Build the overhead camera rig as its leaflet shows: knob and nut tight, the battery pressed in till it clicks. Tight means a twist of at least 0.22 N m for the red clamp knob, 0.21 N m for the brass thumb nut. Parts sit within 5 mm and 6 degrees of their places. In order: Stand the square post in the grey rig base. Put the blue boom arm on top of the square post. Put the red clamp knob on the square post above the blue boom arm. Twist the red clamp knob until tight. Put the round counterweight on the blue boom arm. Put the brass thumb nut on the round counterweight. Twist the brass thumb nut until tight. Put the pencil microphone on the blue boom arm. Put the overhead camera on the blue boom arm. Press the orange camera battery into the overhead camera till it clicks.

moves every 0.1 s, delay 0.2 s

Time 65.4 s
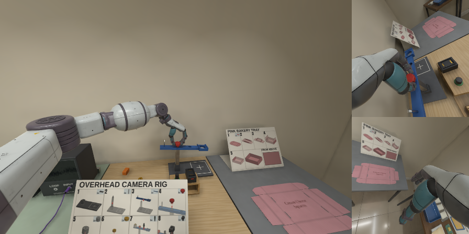C517 R687550275500600500541500591119t521487652i530630654m506630655e652537148 L502599426499600500401499485031t522469653i530418655m505417654e398549346 E525517

L501500500499500500500
Lt500487497i500509498
Lt500494499i500504499m500501500
L500500500t500501500i500499500m500499500
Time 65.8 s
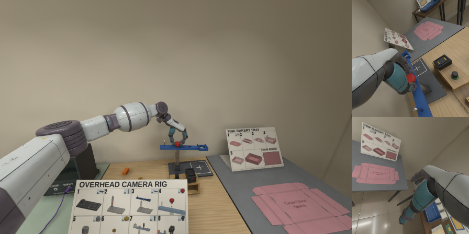C517 R687550275500600500541500591119t521487652i530630654m506630655e652537148 L501599426499600500400499490031t522469653i530418655m505417654e399550346 E525517

L500500500500498500500
L501500500500495500500i500499500m500499500
L501500500500484500500t500501500i500499500m500499500e490491496
L501500500500472500500i500498500m500497500
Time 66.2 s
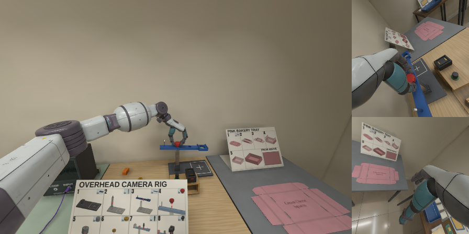C517 R687551275500600500541500591119t521487652i530630654m506630655e652537148 L502598426499600500401499487034t521471653i530417655m505416654e399550346 E525517

L500499500501466500500t501504500i500494500m500494500
L500501500501465500500t501505500i500493500e484485492
L501500500501465500500t500503500
L502500500501465500500e495482496
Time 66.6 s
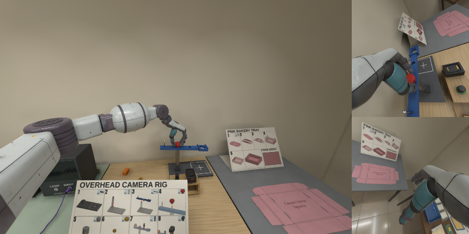C517 R687551275500600500541500591119t521487652i530630654m506630655e652537148 L502599427498600499417498444043t522475653i530412655m505411654e392544343 E525517

L501499501502465500500t500499500
L500499501502464500500e509485503
L500500501501463500500
L500499502501459501500
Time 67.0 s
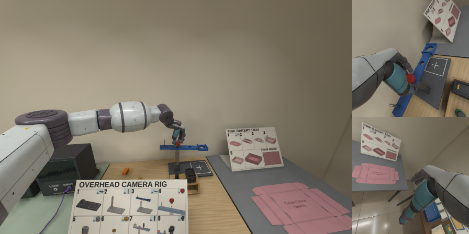C517 R687550275500600500541500591119t521487652i530630654m506630655e652537148 L502599426499600499456499410045t522475653i530409655m505410654e393538343 E525517

L500500502501455502500e532491512
L501500502501452502500
L500500502501450502500e548493515
L499501502501449502500
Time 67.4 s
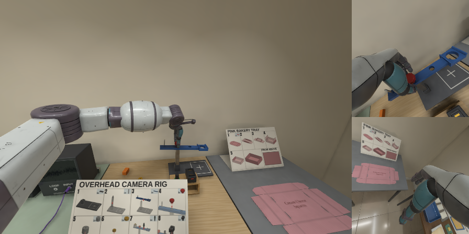C517 R687550275500600500541500591119t521487652i530630654m506630655e652537148 L502599427500600499520499402045t522475653i530409655m505410654e405535347 E525517

L499499502501449502500e555498513
L499501501500448502500e557500511
L499500501500448503500e562488507
L500501500500449503500e564477502
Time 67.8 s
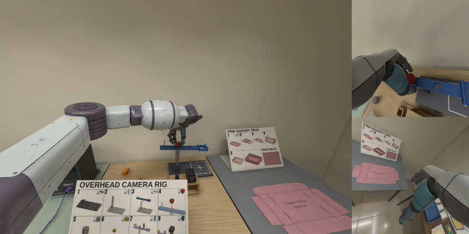C517 R687551275500600500541500591119t521487652i530630654m506630655e652537148 L501599428501600500582499443045t522475653i530409655m505410654e426534352 E525517

L500498500500449502500t500498500i500502500m500501500e564477499
L499498499500450502500t500494500i500506500m500504500e558489497
L498498499500452502500e550504498
L499498500500468501500t499495500i500506500m500504501
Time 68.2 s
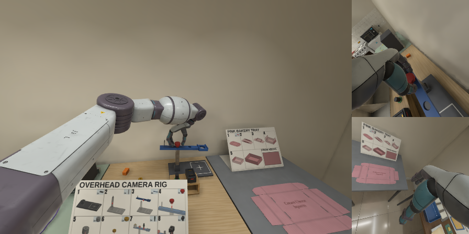C517 R687551275500600500541500591119t521487652i530630654m506630655e651537148 L501599428500600500599500514041t522473653i530411655m505411654e450527353 E525517

L499498501t499500500i500505500m500504501
L498500499499501501500i500501500m500505500e504496499
L499498499500507501500t501496499i500503499m500501499e497493499
L501499500500522500500t501490498i500504499m501500499
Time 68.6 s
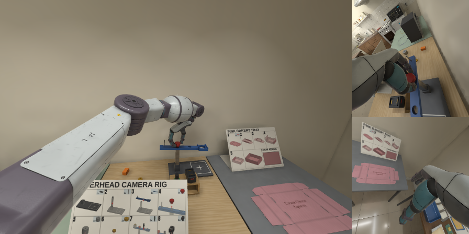C517 R687551275500600500541500591119t521487652i530630654m506630655e652537148 L501599428499600500592501540034t521471654i530416655m505416655e458528352 E525517

L501500501499539500500t501488498i500507498m501501499e471478498
L501500500499548500500t500488498i500508498m500503499
L501500500500550499500t500488498i500509498
L500500500500550499500t500487497i500510498m500504499
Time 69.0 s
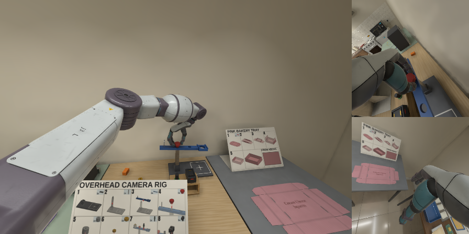C517 R687552276500600500541500591119t521487652i530630654m506630655e652538148 L501600428498600499600502492032t522468653i530417655m506416654e448522351 E525517

L501500499499551499500
L501500499499551499500t501487497e447490491
L501499499500551498500
L501499498500550498500e444501488
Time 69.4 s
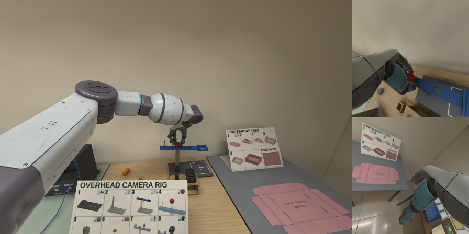C517 R687551275500600500541500591119t521487652i530630654m506630655e652538148 L502600428497600499567501426031t522468653i531417655m506416654e427516349 E525517

L500500498499550498500
L500500498499549498500e451511488
L500500499499546498500
L500501499499542498500e468513491
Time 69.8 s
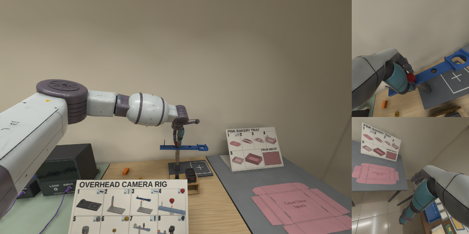C517 R687551275500600500541500591119t521487652i530630654m506630655e652538148 L502599427497600500499499400031t522468653i531417655m506416654e406518344 E525517

L500500499499537498500
L500500500499534498500
L500500501499532498500
L500500500499531498500
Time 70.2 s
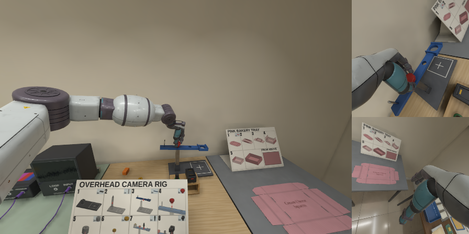C517 R687550275500600500541500591119t521487652i530630654m506630655e652537148 L502599426497600500445499417031t521468653i530417655m506416654e395523341 E525517

Re500499500 L500500500499531499500e496532504
L500500500498532499500e502543508
L500500501498534499500e508548509
L500500501498537499500e518547511
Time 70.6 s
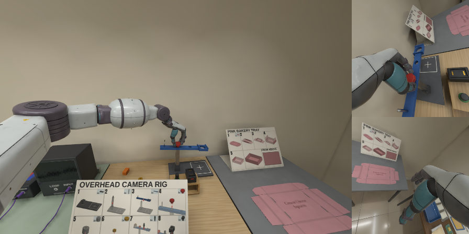C517 R687551275500600500541500591119t521487652i530630654m506630655e652537148 L502599426498600501413498451031t521469653i530418655m506417654e393537343 E525517

L501500500499529499500e520535510
L501501500499514500500
hold
hold
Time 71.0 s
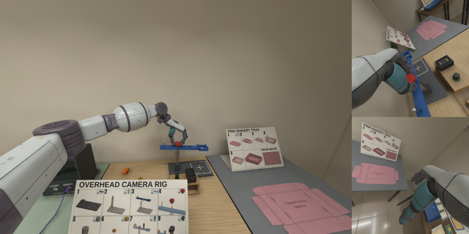C517 R687551275500600500541500591119t521487652i530630654m506630655e652537148 L502599426499600501401499488031t522469653i531418655m506417654e399550346 E525517

L501500500499500500500
hold
hold
Lt500492499i499504499m500501500
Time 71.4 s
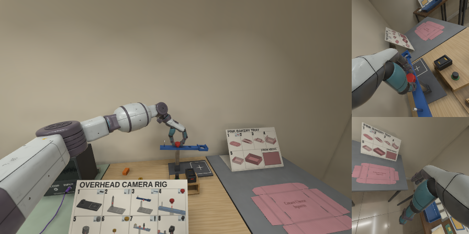C517 R687551275500600500541500591119t521487652i530630654m506630655e652537148 L502599427499600500401499489031t522469653i531418655m506417654e399551346 E525517

Lt499500500i500501500m500501500
L501500500500498500500t500501500i500499500m500499500
L501501500500492500500
L500501500500480500500t501500500i500498500m500498500e485489494
L500500500500470500500m500498500
